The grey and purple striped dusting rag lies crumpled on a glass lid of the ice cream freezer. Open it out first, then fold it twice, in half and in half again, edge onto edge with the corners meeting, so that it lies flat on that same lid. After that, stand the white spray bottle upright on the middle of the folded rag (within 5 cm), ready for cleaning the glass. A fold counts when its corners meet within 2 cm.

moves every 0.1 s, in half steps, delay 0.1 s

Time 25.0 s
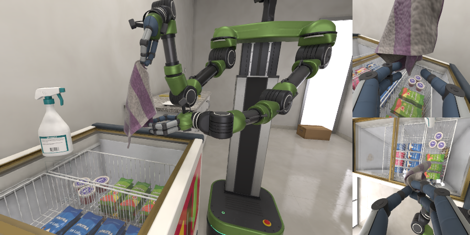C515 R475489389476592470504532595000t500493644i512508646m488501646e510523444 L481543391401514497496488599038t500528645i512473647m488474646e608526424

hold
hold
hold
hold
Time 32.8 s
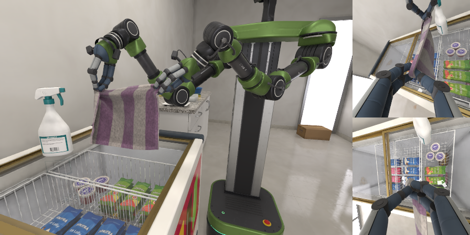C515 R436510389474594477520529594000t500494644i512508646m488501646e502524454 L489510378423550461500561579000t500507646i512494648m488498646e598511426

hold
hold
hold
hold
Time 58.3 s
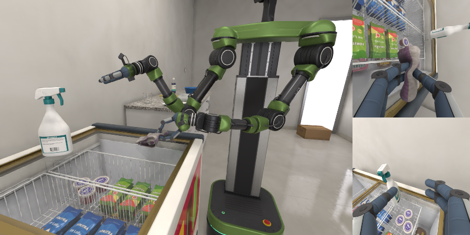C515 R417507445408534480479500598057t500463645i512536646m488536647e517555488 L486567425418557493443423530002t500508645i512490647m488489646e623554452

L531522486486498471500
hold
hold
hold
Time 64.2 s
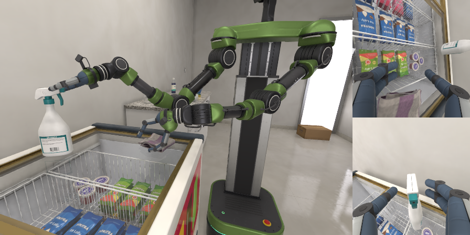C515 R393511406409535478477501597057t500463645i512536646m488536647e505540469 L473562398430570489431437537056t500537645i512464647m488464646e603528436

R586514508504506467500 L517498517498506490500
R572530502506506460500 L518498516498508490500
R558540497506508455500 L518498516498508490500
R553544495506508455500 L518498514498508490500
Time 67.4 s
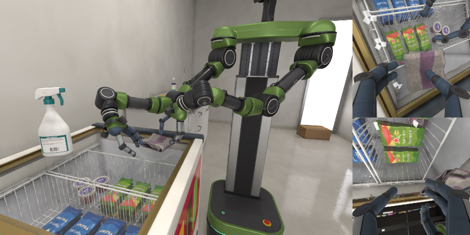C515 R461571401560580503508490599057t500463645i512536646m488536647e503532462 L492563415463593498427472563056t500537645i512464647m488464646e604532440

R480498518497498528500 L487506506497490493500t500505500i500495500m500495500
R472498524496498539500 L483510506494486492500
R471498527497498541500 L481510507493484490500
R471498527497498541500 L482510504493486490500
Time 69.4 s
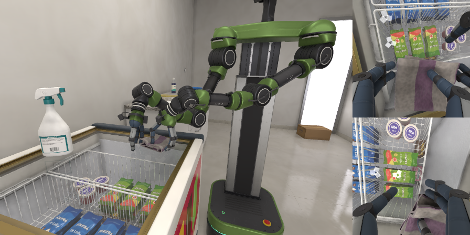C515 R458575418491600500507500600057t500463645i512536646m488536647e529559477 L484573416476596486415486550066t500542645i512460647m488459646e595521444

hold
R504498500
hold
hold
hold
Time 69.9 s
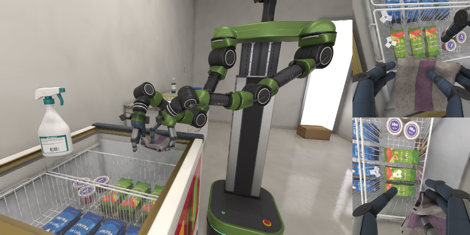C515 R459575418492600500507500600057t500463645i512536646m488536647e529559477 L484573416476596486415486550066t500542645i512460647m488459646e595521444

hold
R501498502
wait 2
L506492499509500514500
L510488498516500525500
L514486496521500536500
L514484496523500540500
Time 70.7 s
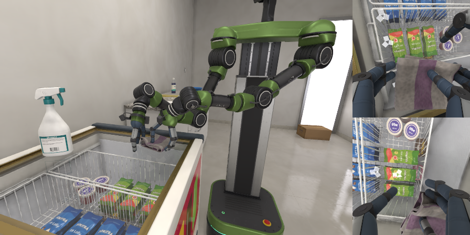C515 R459575418492600500507500600057t500463645i512536646m488536647e529559477 L485572416468594491416476549066t500542645i512460647m488459646e600529443

L514484496520500539500
L512486497518500534500
L508492498512500521500
hold
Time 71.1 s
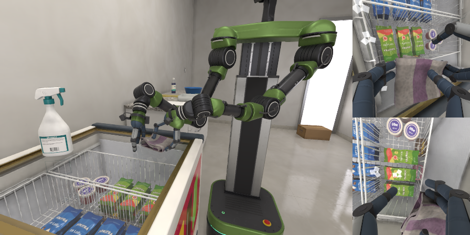C515 R459575418491600500507500600057t500463645i512536646m488536647e529559477 L486570415448585502424453545066t500542645i512460647m488459646e608538441

hold
L503498501
hold
L504496500t500496500i500504500m500504500
L505494496496498497500t500488500i500512500m500512500
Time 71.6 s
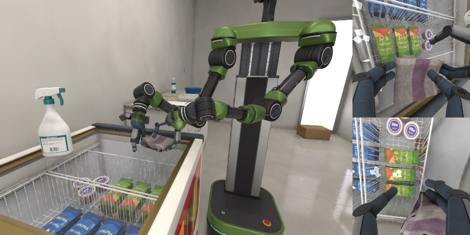C515 R459575418492600500507500600057t500463645i512536646m488536647e529559477 L486570415446584504425450544066t500542645i512460647m488459646e608538441

L507490490492496493500t500488500m500512500
L507486486486494489500t500488500i500512500m500512500
L506486484484494485500t500488500i500511500m500512500
L504486485483492482500t500491498i500507499m500506499
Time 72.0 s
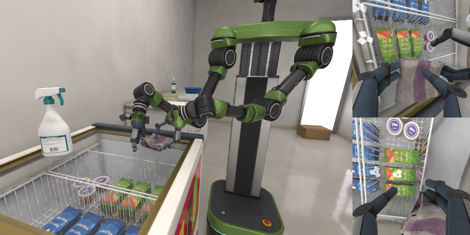C515 R459575418491600500507500600057t500463645i512536646m488536647e529559477 L487568413450587498422456544041t500529646i512472647m488472647e607537441

L502488486480492481500t500498500i500503500m500502500
L500490487479490479500t500494499i500505499m500505499
L499492485478490477500t500484494i500513496m500513496
L498496486478490477500t500498500i500503500m500502500
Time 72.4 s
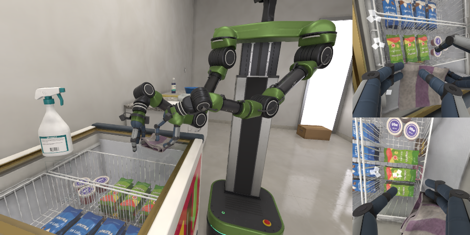C515 R459575418491600500507500600057t500463645i512536646m488536647e529559477 L487567410461591486415471545027t500522645i512478646m488478646e603532443

L497500488476490476500t500490497i500510498m500509498
L498506490476490476500t500508503i500494502m500495502
L497506493474488477500t500506502
L496510497475488474500t500508503
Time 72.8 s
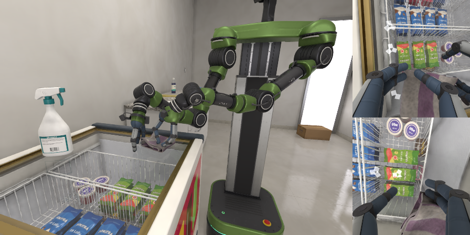C515 R459575418491600500507500600057t500463645i512536646m488536647e529559477 L486568407476593471410490542015t500516643i512484645m488483645e597525445

L497510499475488474500m500497501
L499504503481492483500
hold
hold
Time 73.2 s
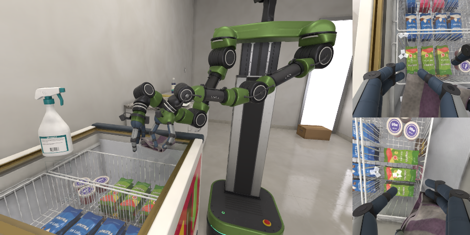C515 R459575418491600500507500600057t500463645i512536646m488536647e529559477 L486570406490590457407507537026t500522646i512479646m488479646e591517448

L504498500500500500500
hold
hold
L504506500
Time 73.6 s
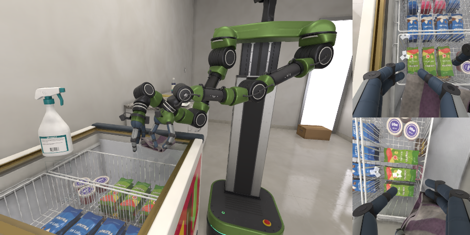C515 R459575418491600500507500600057t500463645i512536646m488536647e529559477 L486570406490590457407507536026t500522646i512479646m488479646e591517448

L505514502
L505520502
L504520505
L504518505
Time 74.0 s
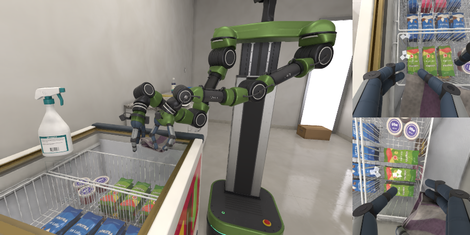C515 R459575418491600500507500600057t500463645i512536646m488536647e529559477 L486572406490590457407507536026t500522646i512479646m488479646e591517448

L504514505
L504508503
hold
hold
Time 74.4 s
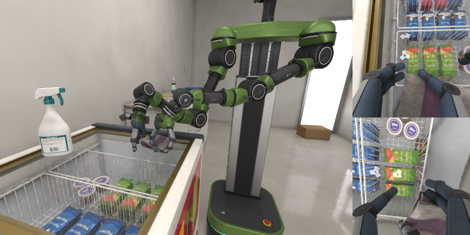C515 R459575418491600500507500600057t500463645i512536646m488536647e529559477 L486575407490590457407507536026t500522646i512479646m488479646e591517448

hold
L507500501t500495500i500504500m500505500
L510500502
L512500501t500495500i500505500
L510500502t500495500i500505500m500505500
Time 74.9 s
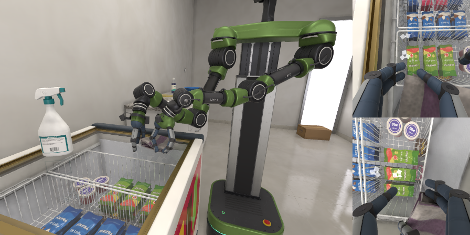C515 R459575418491600500507500600057t500463645i512536646m488536647e529559477 L486575407490590457407507537019t500518646i512482646m488482646e592518448

L510500502i500504500m500504500
Lt500494498i500504499m500504499
Lt500482492i500513495m500513495
Lt500474485i500520491m500520491
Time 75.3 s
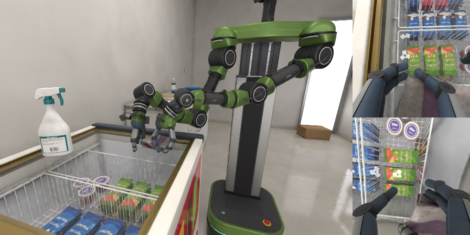C515 R459575418491600500507500600057t500463645i512536646m488536647e529559477 L487575407490590457407507537009t500513645i512487646m488487646e593520448

Lt500481490i500515494m500515494
Lt500494497i500506498m500507498
Lt500501502i500500501m500501501
L504494498501500502500t500504503i500498501m500498501
L503478483506502513500t500511504i500492502m500492502
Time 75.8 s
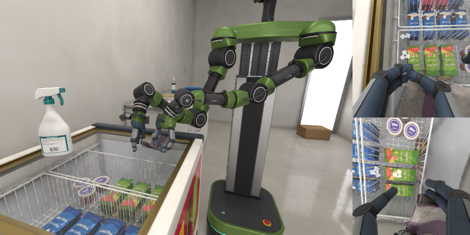C515 R459575418491600500507500600057t500463645i512536646m488536647e529559477 L487575407490590457407507537000t500502641i512494644m488494644e593520448

L501462469510504526500t500524505i500480503m500480503
L496460464514506535500t500530504i500473503m500473503
L490468469516506539500t500526502i500477501m500477501
L485476476519506540500m500485500
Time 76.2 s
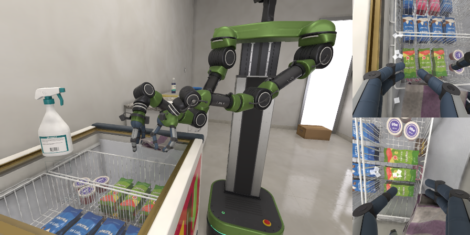C515 R459575418491600500507500600057t500463645i512536646m488536647e529559477 L486569401473590465409488539042t500530646i512471647m488471647e598527444

L484480479519506540500
L484480481517506541500i500497500
L486482480516506539500
L486480480517504541500
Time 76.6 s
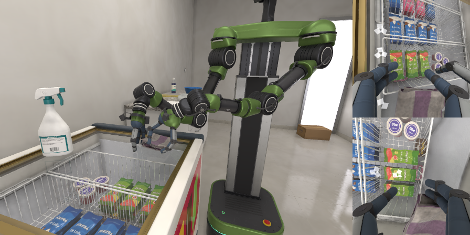C515 R459575418492600500507500600057t500463645i512536646m488536647e529559477 L482566398451584475416463540055t500537646i512465646m488465647e603531440

L486482480519504540500
L485482478519506540500
L484482481515506537500
L491486485510504526500
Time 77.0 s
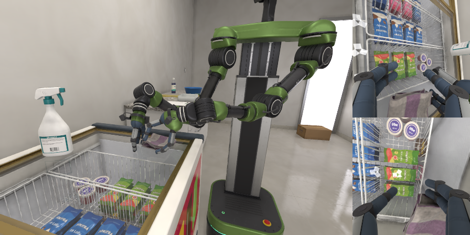C515 R459575418491600500507500600057t500463645i512536646m488536647e529559477 L478563394433573486428441537055t500537646i512465647m488464647e606532436

L497492495507500514500
L502494499503500505500
hold
hold
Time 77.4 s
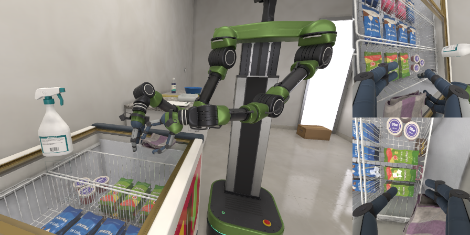C515 R459575418491600500507500600057t500463645i512536646m488536647e529559477 L477562393428569488432435535055t500537646i512465647m488464647e606532435

R490498507
R477496513
R465490514
R462484509
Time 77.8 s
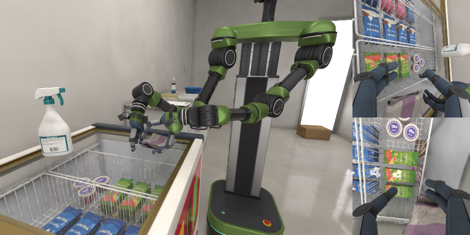C515 R455575419492600500508500600057t500463645i512536646m488536647e527558477 L477562393428569488432435535055t500537646i512465647m488464647e606532435

R473484504
hold
hold
hold
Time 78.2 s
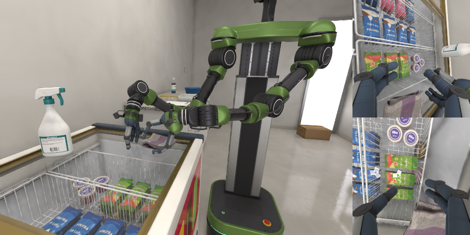C515 R452573420492600500507500600057t500463645i512536646m488536647e524556476 L477562393428569488432435535055t500537646i512465647m488464647e606532435

hold
R504480494
R510464484
R533458467
R557472456
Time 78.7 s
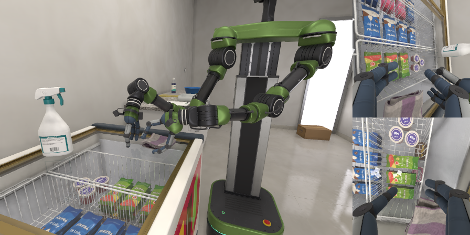C515 R453569417491600500508500600057t500463645i512536646m488536647e524555475 L477562393428569488432436535055t500537646i512465647m488464647e606532435

R556496463
R538516482
R520530500
R512530503 L502498504
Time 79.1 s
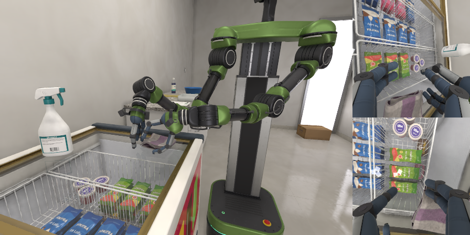C515 R460570412491600500508500600057t500463645i512536646m488536647e528557474 L478562393428569488432435535055t500537646i512465647m488464647e606532435

R509520505
R505504502
R500470500
R493442499499500503500
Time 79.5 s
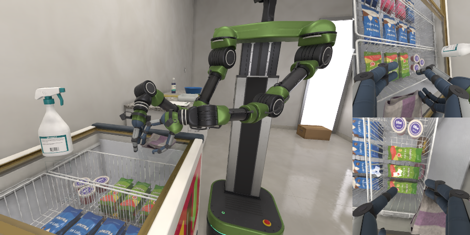C515 R461572413492600500507500600057t500463645i512536646m488536647e529558474 L477562394428569488432435535055t500537646i512465647m488464647e606532435

R478428499498496514500
R467436500498494525500
R471456500498494523500
R485478501
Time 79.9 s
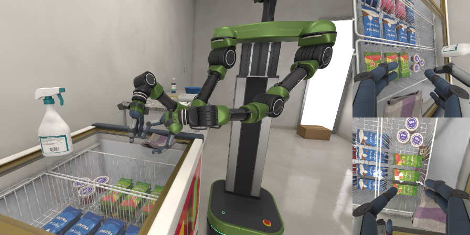C515 R456561412481598499505502600057t500463645i512536646m488536647e526555472 L477562393428569488432435535055t500537646i512465647m488464647e606532435

R496492502
R501496502501500502500
hold
hold
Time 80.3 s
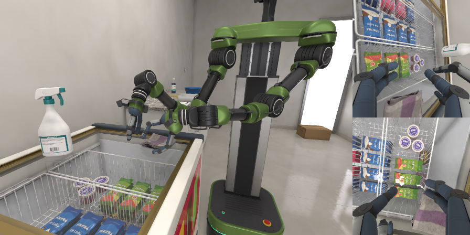C515 R455560412479598499504502600057t500463645i512536646m488536647e525555472 L477562393428569488432435535055t500537646i512465647m488464647e606532435

R529500504506506489500 L528500513507506501500t500496500i500504500m500504500
R554504508513510476500 L552504526512512503500t500488500i500512500m500512500
R574506507518514467500 L574508536517516503500t500488500i500512500m500512500
R579506509520516467500 L576508540520518504500t500488500i500512500m500512500
